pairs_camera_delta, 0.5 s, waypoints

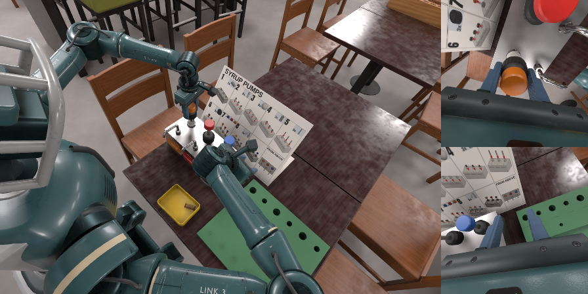R 82 53 710, 52 9 85, 58 69 -43, 44. L -113 -134 887, -7 57 82, -55 66 -51, 44. Base. Camera 850, 7 -57 -82

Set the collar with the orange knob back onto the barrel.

R: position x=+0 y=+0 z=+0 | L: position x=-3 y=+17 z=+28 grip=-11 | base forward=+0 left=+0 turn_left=+0.0
